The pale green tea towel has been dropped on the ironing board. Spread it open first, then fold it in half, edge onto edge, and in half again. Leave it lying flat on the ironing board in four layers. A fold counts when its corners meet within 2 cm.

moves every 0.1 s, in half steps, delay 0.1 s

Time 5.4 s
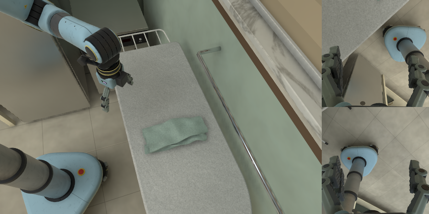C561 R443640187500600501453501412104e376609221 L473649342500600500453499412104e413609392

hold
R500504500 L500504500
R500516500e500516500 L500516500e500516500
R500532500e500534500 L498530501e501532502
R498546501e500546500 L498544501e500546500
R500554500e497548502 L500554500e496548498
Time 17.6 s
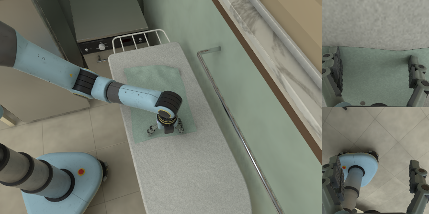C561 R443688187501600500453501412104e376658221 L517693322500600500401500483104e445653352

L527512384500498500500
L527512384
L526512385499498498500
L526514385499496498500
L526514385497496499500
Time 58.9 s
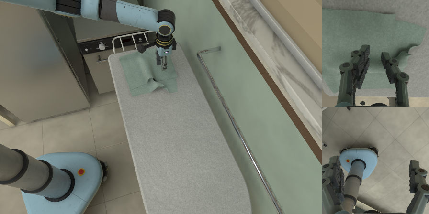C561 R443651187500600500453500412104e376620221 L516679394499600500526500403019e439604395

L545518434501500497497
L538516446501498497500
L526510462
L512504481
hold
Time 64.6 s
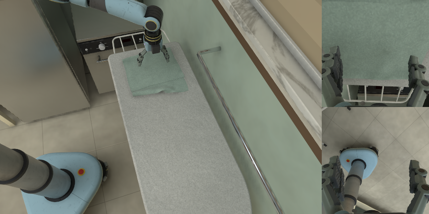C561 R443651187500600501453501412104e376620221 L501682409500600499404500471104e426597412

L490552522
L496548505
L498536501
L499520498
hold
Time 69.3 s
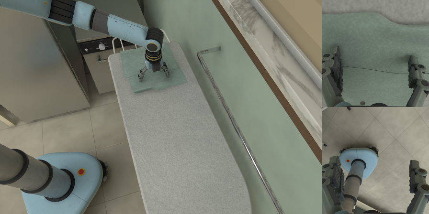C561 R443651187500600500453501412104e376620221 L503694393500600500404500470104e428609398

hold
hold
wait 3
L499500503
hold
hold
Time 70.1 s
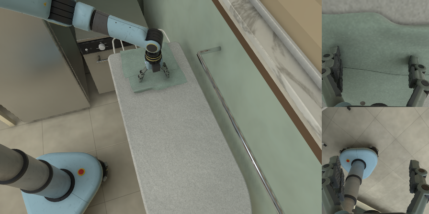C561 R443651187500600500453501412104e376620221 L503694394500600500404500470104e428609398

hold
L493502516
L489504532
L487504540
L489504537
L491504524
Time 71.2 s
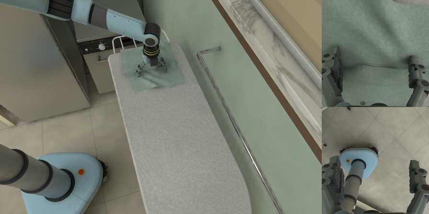C561 R443651187500600501453501412104e376620221 L501694401500600500405500470104e427607402

L505504485
L510504469
L514504452
L515504447
L516504449
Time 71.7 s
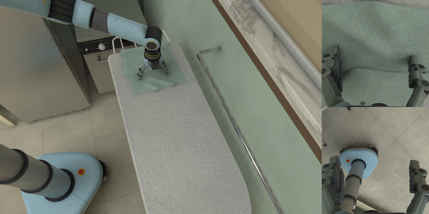C561 R443651187500600500453501412104e376620221 L503694394499600500404500471104e429609398

L513500460
L508482474
L503460489
L499436505
L498428517
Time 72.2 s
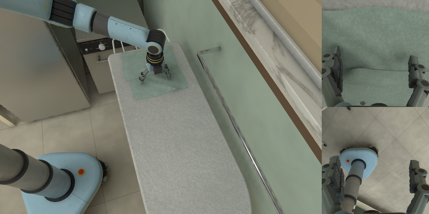C561 R443651187500600501453501412104e376620221 L505687389500600501404501470104e428608400

L496438537
L495458551498500501500
L495472554
L496480544
L496488525
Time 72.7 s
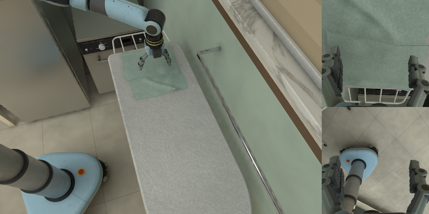C561 R443651187500600501453501412104e376620221 L504676400500600500404500471104e427597411

L499496510
hold
hold
L494528501500508500500
L489556504500514500500
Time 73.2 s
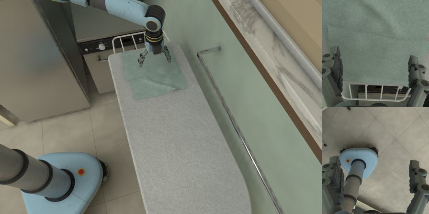C561 R443651187500600500453501412104e376620221 L504678401500600500404500472104e427598411

L486570504500516500500
L489562504500512500500
L490550503
L494536501
L503518489
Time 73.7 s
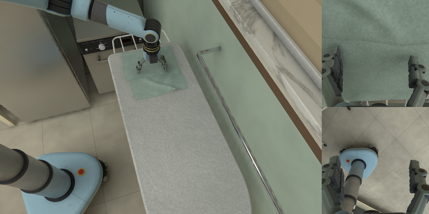C561 R443651187500600500453501412104e376620221 L501692402500600499402500480104e427605404

L511506475500498500500
L519500461500496500500
L522500455500494500500
L523500452
L524498454501496502500
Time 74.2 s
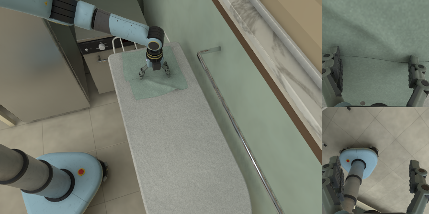C561 R443651187500600500453501412104e376620221 L506693393500600499403500477104e430609396

L521500460502496499500
L517500465500496500500
L509500481
L504498491500498500500
hold
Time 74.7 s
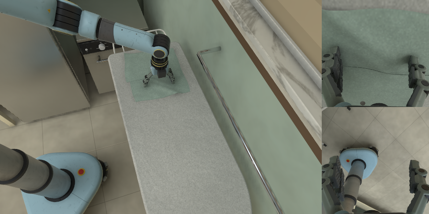C561 R443651187500600500453501412104e376620221 L509693385499600500403499475104e434611390

hold
hold
L494472513499504498500
L487450529499508498500
L473454553500510500500
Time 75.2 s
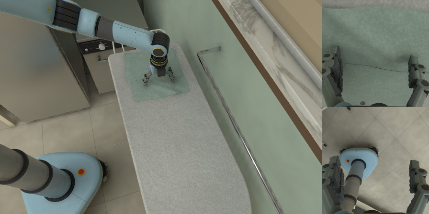C561 R444651186500600501453501412104e376620221 L508688388500600500403500477104e431609396

L463482568500512500500
L467510566500510500500
L475528549498508501500
L486536527499506503500
L494532510501504502500
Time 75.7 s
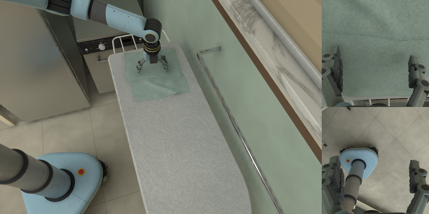C561 R443651187500600501453501412104e376620221 L501691401500600499401500485104e427605404

L500520500
hold
hold
hold
L504500491
L508500479500498500500
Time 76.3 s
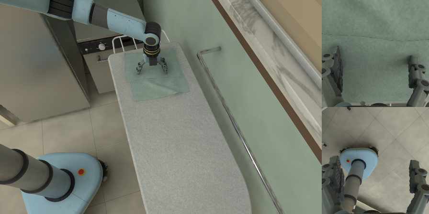C561 R443651187500600500453501412104e376620221 L501694401500600500401500485104e428607402

L514500469500494500500
L515498466500494500500
L515498466499494498500
L512500472
L507500484500498500500
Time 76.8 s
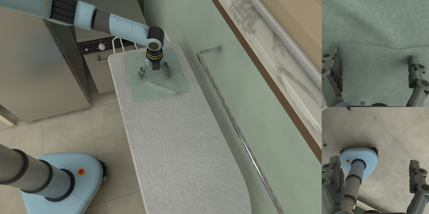C561 R443651187500600500453501412104e376620221 L505693394500600500402500481104e430609397

hold
hold
hold
L495480512
L491466524
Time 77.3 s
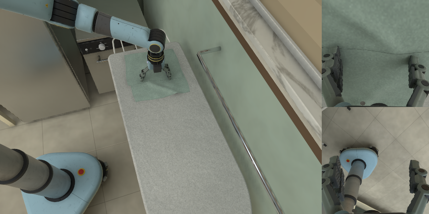C561 R443651187500600500453501412104e376620221 L505693392500600500402500481104e430609397

L488478535500502500500
L486506536
L490522527
L495524512500502500500
L498516501
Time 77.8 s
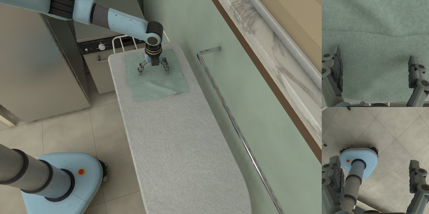C561 R443651187500600500453501412104e376620221 L503692400499600500402499482104e429607401

hold
hold
L498500501
L499500498
L505500488500498500500
L510500473
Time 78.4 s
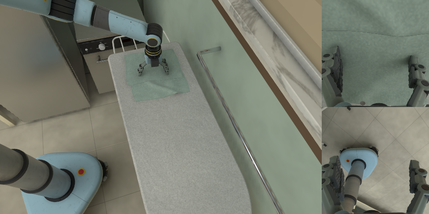C561 R443651187500600500453501412104e376620221 L503694400500600500402500482104e429607400

L516500460500498500500
L520500456500498500500
L520500451500496500500
L519500454
L515502459500498500500
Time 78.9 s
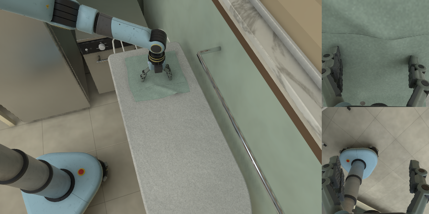C561 R443651187500600500453501412104e376620221 L507694389499600500402499480104e432611392

L513502467500498500500
L508500479
hold
hold
hold
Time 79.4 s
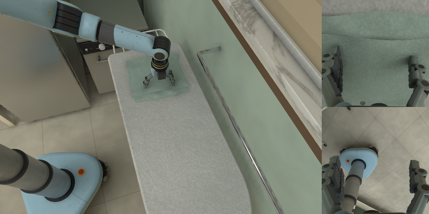C561 R443651187500600500453501412104e376620221 L510694384499600500402499479104e434612389

L502500492
L505500485
L508500479500498500500
L507500477
L507502477500498500500
L505498481
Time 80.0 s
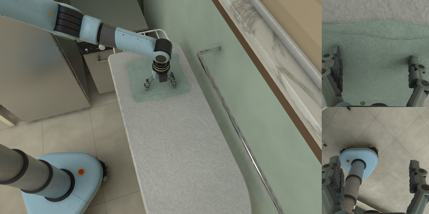C561 R443651187500600500453501412104e376620221 L511694379499600500403499478104e435613385

L503480489
L502460499500500500496
L497442515
L491436528499500498489
L487438540
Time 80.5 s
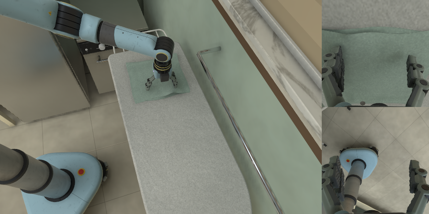C561 R443651187500600501453501412104e376620221 L511685379500600500403500477098e433610392

L485446546500500500492
L488458542
L490468534
L492480518
L497492506
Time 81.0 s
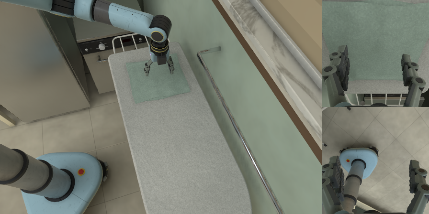C561 R443651187500600501453501412104e376620221 L508674389501600500403501477086e431602404

hold
L500500500
L501502502
L508518514500498500500
L519536524
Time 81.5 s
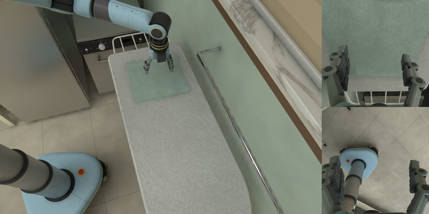C561 R443651187500600500453501412104e376620221 L509674390500600500403500477086e431603403

L525552531500496500500
L524558530
L515560521
L506556510
L499546503
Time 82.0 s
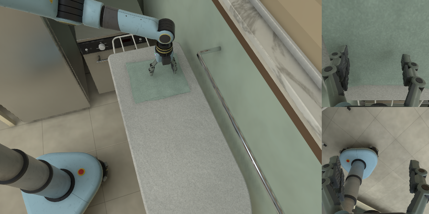C561 R444651187500600500453501412104e376620221 L514688396500600499403499475086e438606392

L498536501
L500524500
L498518501502500499495
L494516501
L490514499500500500490
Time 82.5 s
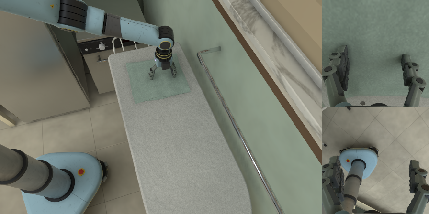C561 R443651186501600501453501412104e376620221 L514693396500600500403500475085e440607389

L487514498500500500490
L485512497500500500490
L485512497502500499490
L483512498500500500490
L485512497500500500490
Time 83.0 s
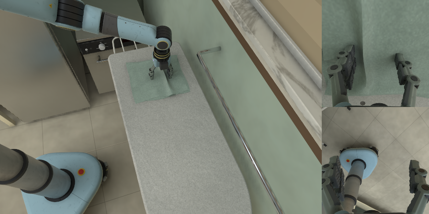C561 R443651186501600501453501412104e376620221 L511692395500600500403500475064e436608393

L485510497500500500490
L485510497500500500490
L485510497500500500490
L485510497500500500490
L485510497500500500490
